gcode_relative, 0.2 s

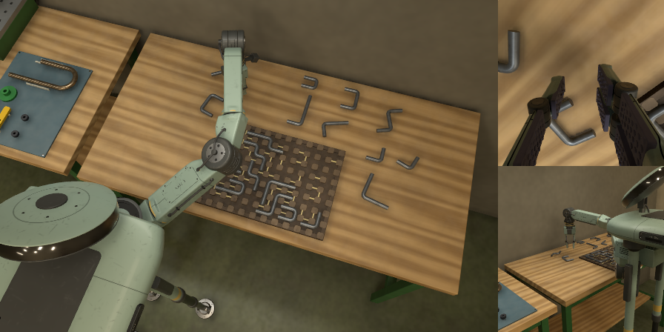R 824 -140 71, -1 1 -100, -70 -71 0, 34. Base. Camera 46 -476 1332, 36 15 -92, 30 -95 -3

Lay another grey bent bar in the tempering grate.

G91 G1 X34.8 Y19.6 Z-2.6 A0.1 B0.0 C-5.0 S30.1
